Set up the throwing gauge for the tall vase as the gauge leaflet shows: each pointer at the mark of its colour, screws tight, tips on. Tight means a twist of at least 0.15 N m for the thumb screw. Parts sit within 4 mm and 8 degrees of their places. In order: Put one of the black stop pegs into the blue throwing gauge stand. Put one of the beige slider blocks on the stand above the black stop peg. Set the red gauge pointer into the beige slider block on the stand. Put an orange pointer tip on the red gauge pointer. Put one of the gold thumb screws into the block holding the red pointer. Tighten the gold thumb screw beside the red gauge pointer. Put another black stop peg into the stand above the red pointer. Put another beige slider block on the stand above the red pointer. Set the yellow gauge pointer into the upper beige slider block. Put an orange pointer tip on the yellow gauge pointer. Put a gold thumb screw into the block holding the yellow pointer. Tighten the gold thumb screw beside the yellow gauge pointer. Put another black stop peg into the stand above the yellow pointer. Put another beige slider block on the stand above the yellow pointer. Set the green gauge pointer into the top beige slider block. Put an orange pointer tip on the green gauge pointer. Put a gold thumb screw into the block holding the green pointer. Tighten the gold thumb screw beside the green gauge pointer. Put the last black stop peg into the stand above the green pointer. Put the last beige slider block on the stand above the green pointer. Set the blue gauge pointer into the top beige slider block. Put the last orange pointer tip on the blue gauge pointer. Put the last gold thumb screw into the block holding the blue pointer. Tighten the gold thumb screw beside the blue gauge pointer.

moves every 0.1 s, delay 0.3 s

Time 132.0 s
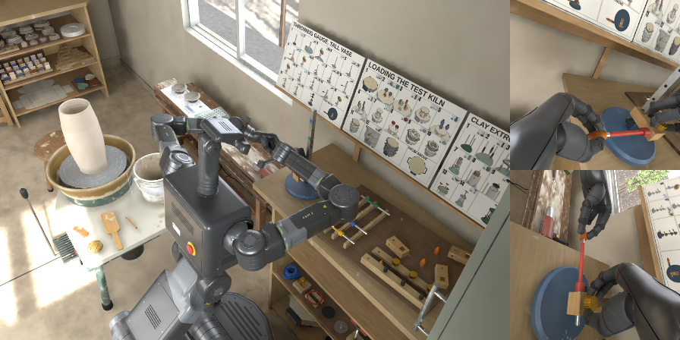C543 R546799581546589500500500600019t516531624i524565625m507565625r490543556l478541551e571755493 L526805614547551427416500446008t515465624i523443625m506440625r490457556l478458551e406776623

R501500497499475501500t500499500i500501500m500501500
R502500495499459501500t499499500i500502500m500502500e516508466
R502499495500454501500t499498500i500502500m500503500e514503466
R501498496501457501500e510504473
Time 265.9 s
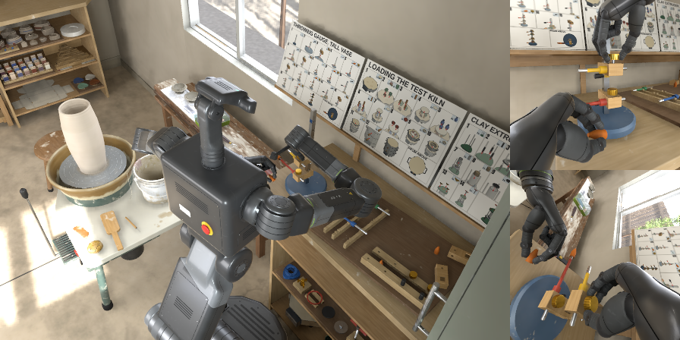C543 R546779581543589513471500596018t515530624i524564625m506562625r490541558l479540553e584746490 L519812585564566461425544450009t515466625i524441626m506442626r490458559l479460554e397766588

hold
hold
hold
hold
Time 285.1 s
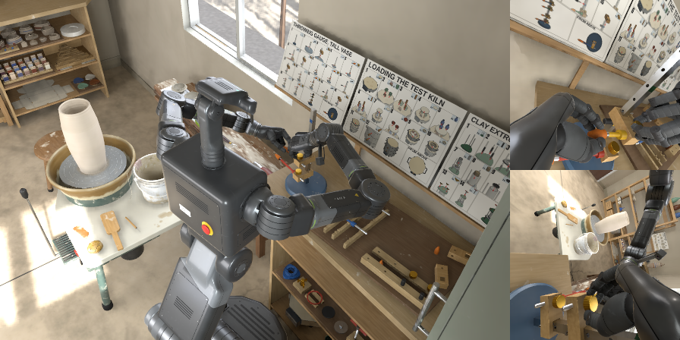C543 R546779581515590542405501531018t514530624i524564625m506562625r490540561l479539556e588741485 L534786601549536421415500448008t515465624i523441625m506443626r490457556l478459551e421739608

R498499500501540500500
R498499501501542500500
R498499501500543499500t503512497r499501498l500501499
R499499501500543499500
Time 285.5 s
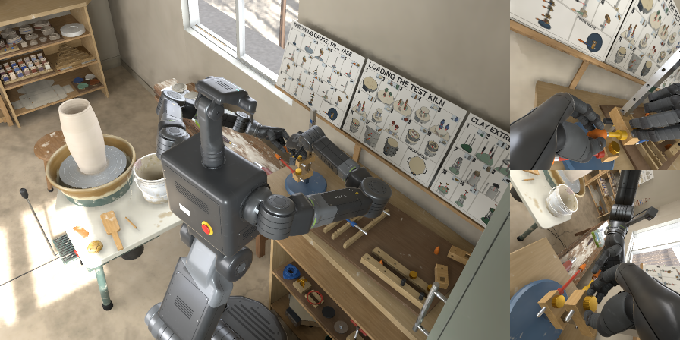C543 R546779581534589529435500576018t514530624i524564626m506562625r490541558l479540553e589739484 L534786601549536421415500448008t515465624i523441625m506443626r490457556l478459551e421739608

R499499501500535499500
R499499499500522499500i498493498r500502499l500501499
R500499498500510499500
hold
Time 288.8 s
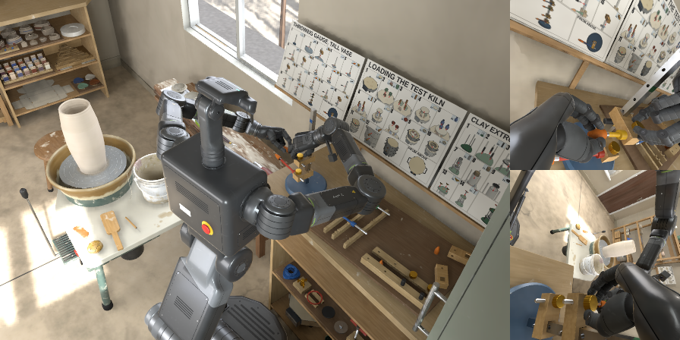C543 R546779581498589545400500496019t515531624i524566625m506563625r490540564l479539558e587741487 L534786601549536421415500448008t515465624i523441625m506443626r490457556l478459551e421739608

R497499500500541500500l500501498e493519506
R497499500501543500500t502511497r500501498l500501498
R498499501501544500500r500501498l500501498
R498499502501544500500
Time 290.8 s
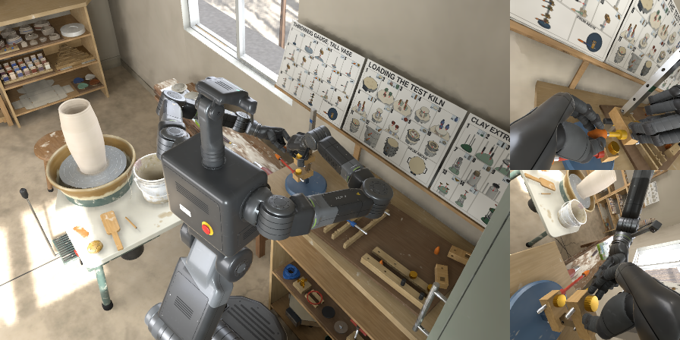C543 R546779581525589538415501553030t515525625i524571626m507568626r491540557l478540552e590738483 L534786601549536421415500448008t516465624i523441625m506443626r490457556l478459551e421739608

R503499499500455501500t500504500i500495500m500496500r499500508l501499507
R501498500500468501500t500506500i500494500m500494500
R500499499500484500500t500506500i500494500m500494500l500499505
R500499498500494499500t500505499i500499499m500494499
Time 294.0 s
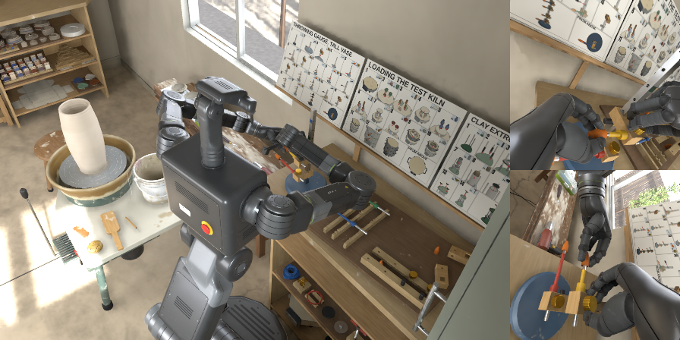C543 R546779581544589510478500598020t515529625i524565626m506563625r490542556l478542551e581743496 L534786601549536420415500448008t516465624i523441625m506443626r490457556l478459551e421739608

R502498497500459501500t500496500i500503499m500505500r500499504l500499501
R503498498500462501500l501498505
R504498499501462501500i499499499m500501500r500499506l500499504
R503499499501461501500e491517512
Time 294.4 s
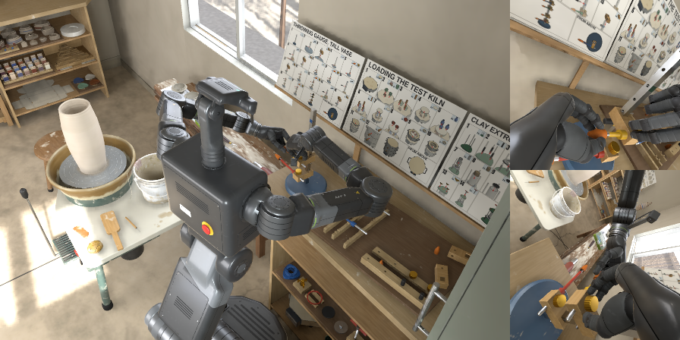C543 R546779581530589534423501563028t515526625i524570626m506567625r490542557l478541551e589738484 L534786601549536421415500448008t516465624i523441625m506443626r490457556l478459551e421739608

R503499499500457501500i500499500r500500504l500500502
R502499500500452501500t500502500i500501500r500500503l501499504
R502498500500459501500t500506500i500496500m501495500
R500499499500475500500
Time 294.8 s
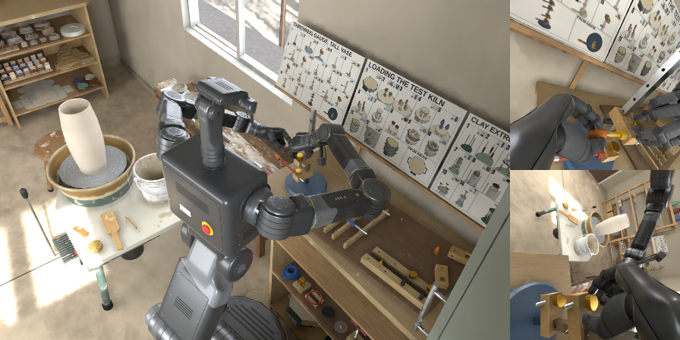C543 R546779581507589545401501515030t515524625i523570625m506569625r490540563l478540556e589740484 L534786601549536421415500448008t516465624i523441625m506443626r490457556l478459551e421739608

R500498499500490499500t500505500i500496500m500495500
Rt500505500i500496500m500494500
R501499498500501500500t500500499i500498500 Lt499491497m500504498
R500499498500504500500t501504499m500498499
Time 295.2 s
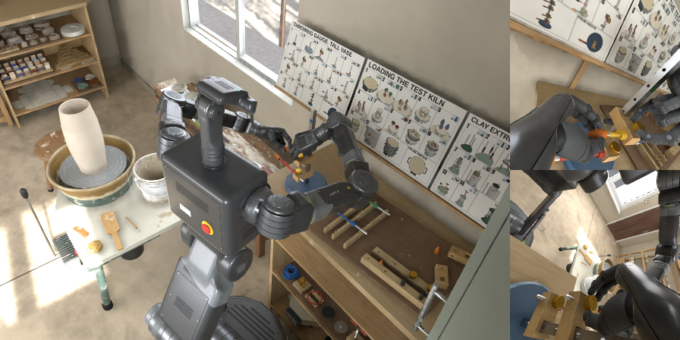C543 R546779581485589543405499469022t515529625i524567625m507565626r490540566l479539559e582742495 L534787601549536420415500448008t516465624i523441625m506443626r490457556l478459551e421739608

R499500498500515499500t501509497i499497499m499497497r500500498l500500498
R499500498500530499500t501514496i499496498m499495497r500500497e516500474
R498499497500540500500t501512497r500500497l501500497
R497498497501542500500i500495499r500500497
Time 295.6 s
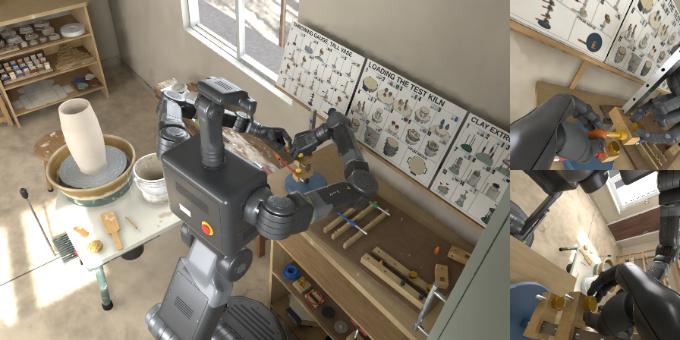C543 R546779581485589543405500469020t515529625i524565625m507562626r490540566l479539559e582742496 L534786601549536421415500448008t515465624i523441625m506443626r490457556l478459551e421739608

R497498498501541500500r500500497l501501498
R497498499501540501500t502510497i499494499r500500497l500500498
R497499499500540500500e502495498
R497499499500540500500r500501497l500500498
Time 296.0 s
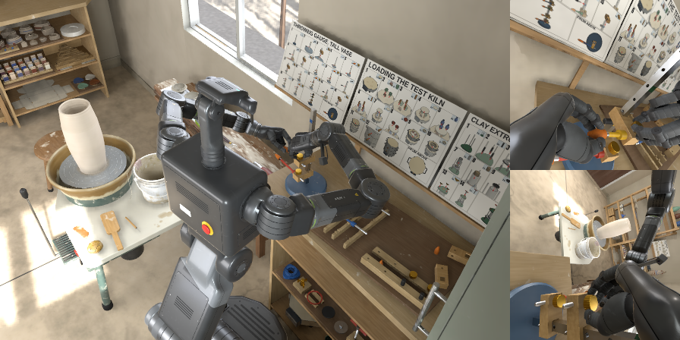C543 R546779581512589543403501525018t514531624i524566625m506563625r490540562l479539556e588741485 L534786601549536421415500448008t515465624i523441625m506443626r490457556l478459551e421739608

R497499500501539500500
R497498501501541500500
R498498501501543499500t502511497r499501498l500501498
R498498501500543499500
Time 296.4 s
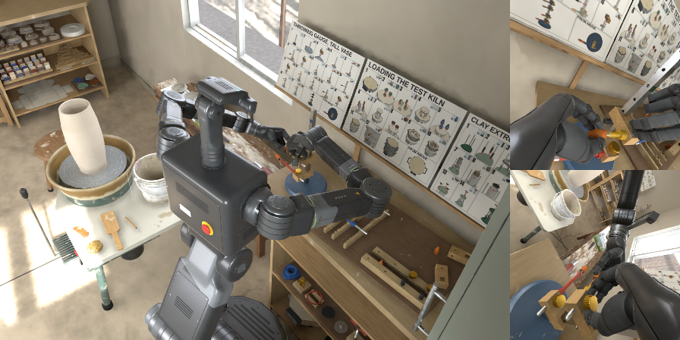C543 R546779581533590530431501572018t514531624i523566625m506562625r490541559l479539553e589739483 L534786601549536421415500448008t515465624i523441625m506443626r490457556l478459551e421739608

R498498501500539499500
R499498501500527499500r500502499l500501499
R500498499500513499500t501507498i500496499m500497499r500501500l500501500
R500499498500502499500t500502500i500499500m500499500r500499500l500500501
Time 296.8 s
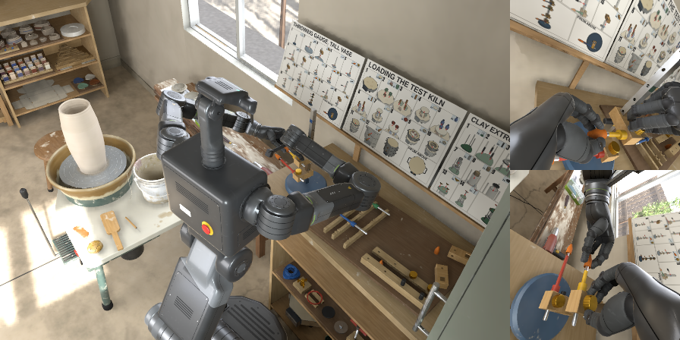C543 R546779581544590508482500598018t514531624i523565625m506562625r490542557l478541551e583742493 L534786601549536421415500448008t515465624i523441625m506443626r490457556l478459551e421739608

R500499497500491499500t500499500i500501500m500501500l500499501
R501499496500472500500t500499500i500502500m500502500e517494478
R501499496500457500500t500498500i500502500m500502500 Lt501491498
R502499495500451500500t500498500i500503500m500502500
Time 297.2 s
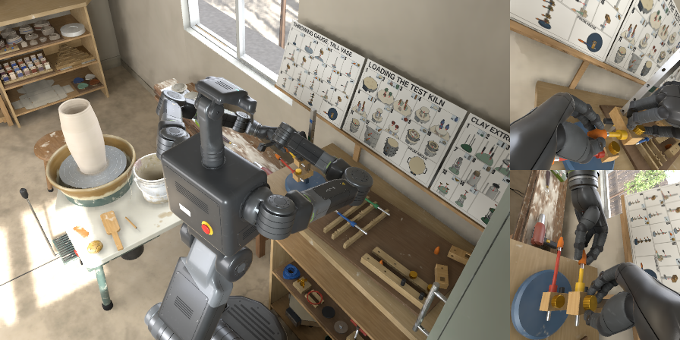C543 R546779581545589500499500600019t514531624i524566625m506563625r490542556l478541551e579742499 L534786601549536421415500448008t515465624i523441625m506443626r490457556l478459551e421739608

R502499495500452501500t500497500m500503500e519485470
R503499497500456501500i499500500e513482480
R504498498501460501500i500499500
R503498498500462501500t500499500m500501500r500500501l501500501
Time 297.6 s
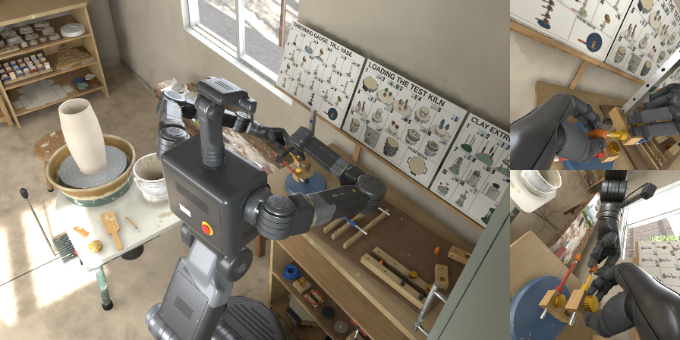C543 R546779581538589525443501582025t514528624i524569625m506566626r490541556l478540552e587740488 L534786601549536421415500448008t515465625i523441625m507443626r490457556l478459551e421739608

R504498499500462501500i500498500e496513504
R503499499500461501500r500500501e490520513
R503499499500458501500t501499500m500501500r500500503l500500502
R503499499500453501500t501502500i500499500m501498500r500499508l501499506
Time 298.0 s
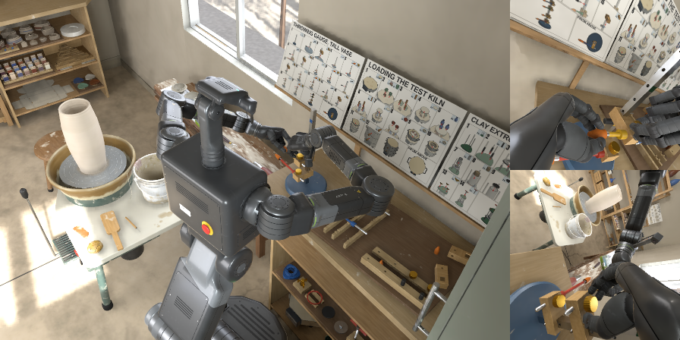C543 R546779581519589541408501539028t514526624i524569625m506568626r490541557l478540552e590735482 L534786601549536421415500448008t515465625i523441625m507443626r490457556l478459551e421739608

R501499499500461501500t501506500i500495500m501494500l501499507
R500499499500478500500i500499500r500500505
R500499499500491499500t500505500m500494500
Rt500501499i500498499m500499499
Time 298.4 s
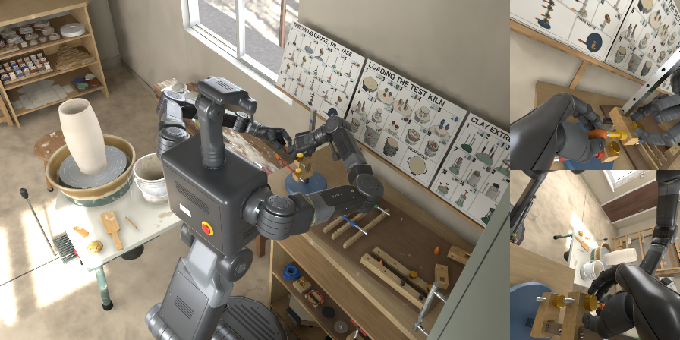C543 R546779581490589544402500480026t515526624i523568626m506567626r490540563l479539557e585741491 L534786601549536421415500448008t515465625i523441625m507443626r490457556l478459551e421739608

R501499498500501500500t500505498i500495499m499497498r500500499l500500499
R500499498500505500500t501508498i500495499m499496498r500500497l500500497
R499499498500517500500
R498499498500531499500t501508498r500500497l501500497e516499475
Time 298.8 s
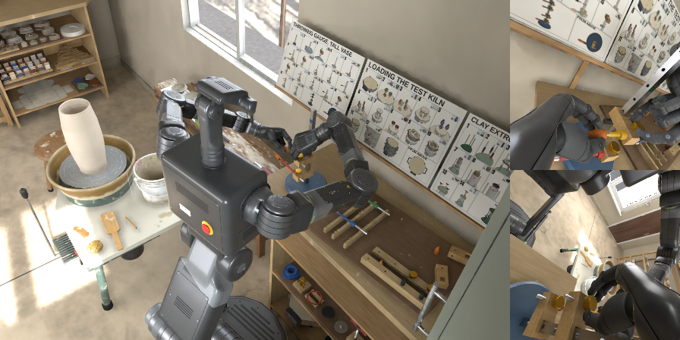C543 R546779581485589543406500467021t515529625i523566625m507563626r490540566l479539560e582741496 L534786601549536421415500448008t515465625i523441625m507443626r490457556l478459551e421739608

R498499497500539499500t501509498i499495499r500500497
R498499497501542500500t501510497m500496498l501501498
R497499498501542500500t501511497i499494499m500495498r500500497l500500498
R497499499501541500500t502510497l500500498e506496489
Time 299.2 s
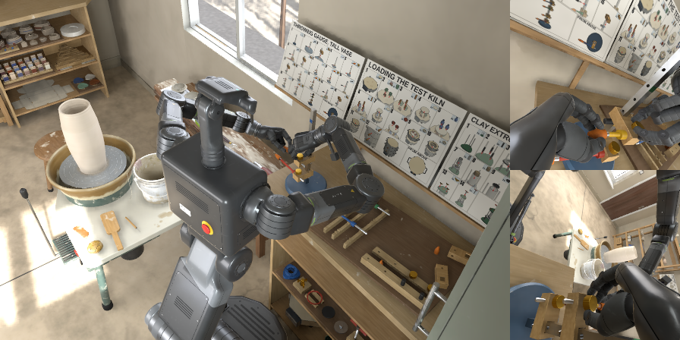C543 R546779581499589545400501496018t515530624i524565625m506562625r490540562l479539556e585742490 L534786601549536420415500448008t515465625i523441625m507443626r490457556l478459551e421739608

R497499499500540500500i499493498r500501497l500500498e498512499
R497499500500542500500l500501498
R498499500501543500500e489515515
R498499501501543499500t502511497r500501498l500501499
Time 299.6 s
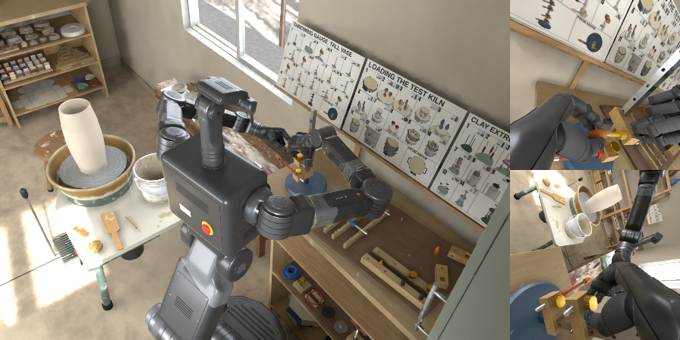C543 R546779581521589540411501546018t514531624i524565625m506562625r490540560l479540554e590739483 L534786601549536421415500448008t515465625i523441625m507443626r490457556l478459551e421739608

R498499501501543499500
R499499501500543499500e477503535
R499498501500536499500r499501499l500501499e480495532
R500498500500523499500
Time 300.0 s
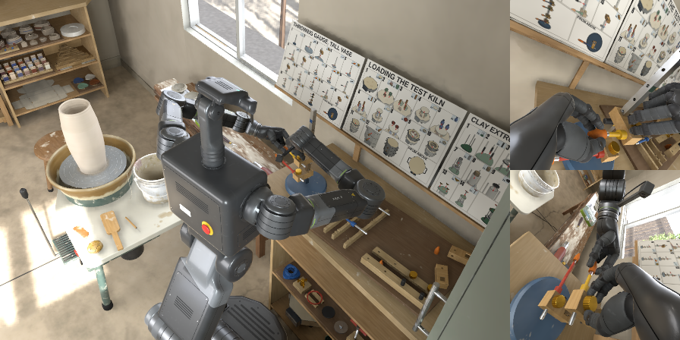C543 R546779581541589518458500591018t515530624i524564625m506562625r490542557l478541552e586745488 L534786601549536421415500448008t515465625i523441625m507443626r490457556l478459551e421739608

R500498499500511499500
hold
R500499498500501499500
hold
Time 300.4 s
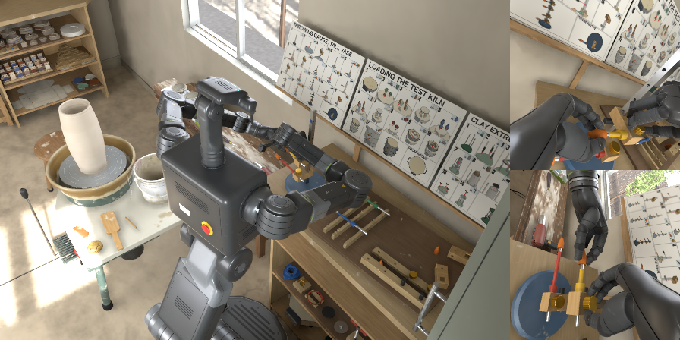C543 R546779581545589500499500600018t515530624i524564625m506562625r490542556l478542551e579744499 L534787601549536420415500448008t515465625i523441625m507443626r490457556l478459551e421739608

hold
R500498498500497500500t501508498i499496499m500497499
R500498497500491500500t500503500i500499500m500499500 L500499498
R501499496500476500500t500499500i500501500m500501500
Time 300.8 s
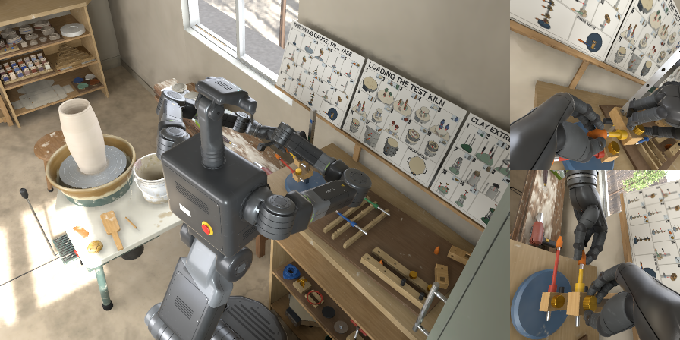C543 R546779581545589500501500600018t515530624i524564625m506562625r490542556l478542551e578745500 L534786601549536421415500448008t515465625i523441625m507443626r490457556l478459551e421739608

R501499495500460500500t500499500i500501500m500501500
R502499495500452501500t500498500i500501500m500502500
R502499495500451501500t500497500i500502500m500502500e521482469
R502499496500455501500t500497500i500503500m500503500e515480479
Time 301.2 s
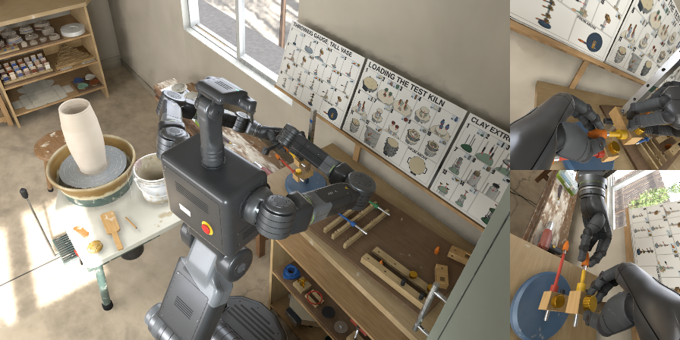C543 R546779581545589510478501598020t515529625i524566625m506563625r490542556l478542551e581744496 L534787601549536421415500448009t515465625i523441625m507443626r490457556l478459551e421739608

R503498498500460501500m500503499
R503499499500461501500 L500499499t502490497m500504499
R504499499501461501500m500500499
R503499498501461501500t500499500m500501501r500499502l500499501e491516512
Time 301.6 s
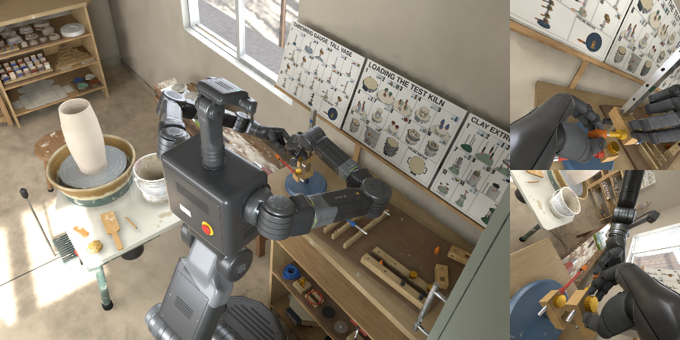C543 R546779581530589534423501564027t515526624i524570626m506566626r490542556l478542551e589739484 L534786600549536421415500448009t515465625i523441625m507443626r490457556l478459551e421739608

R503499498500458501500i500498500m500501501r501497503l501498505
R503499499500453500500t500501500i500499500r500498506l501497508
R502499500500460500500t500505500i500495500m501495500r500499508l501498507
R500498499500475500500i500495500
